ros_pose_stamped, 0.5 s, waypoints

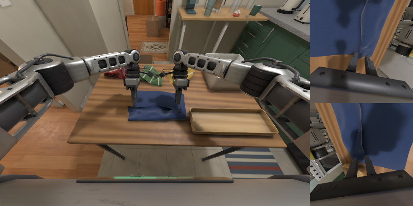R 436 -118 906, -52 0 -85, 85 -1 -52, 22. L 441 106 905, -51 1 -86, -86 1 51, 22. Base. Head 0 54. Camera 113 0 1338, 58 0 -81, 0 -100 0
right_pose: {position: {x: 0.4363, y: -0.1183, z: 0.9058}, orientation: {x: -0.683, y: -0.678, z: 0.192, w: 0.190}}
right_gripper: {position: 0.0218}
left_pose: {position: {x: 0.4415, y: 0.1056, z: 0.9055}, orientation: {x: 0.676, y: -0.687, z: -0.191, w: 0.186}}
left_gripper: {position: 0.0219}
base: {forward: 0.0000, left: 0.0000, turn_left: 0.000}
head: {pan: 0.000, tilt: 0.948}

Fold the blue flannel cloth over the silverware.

right_pose: {position: {x: 0.4233, y: -0.1081, z: 0.9236}, orientation: {x: -0.701, y: -0.696, z: 0.110, w: 0.108}}
right_gripper: {position: 0.0582}
left_pose: {position: {x: 0.4278, y: 0.0982, z: 0.9238}, orientation: {x: 0.693, y: -0.705, z: -0.109, w: 0.106}}
left_gripper: {position: 0.0579}
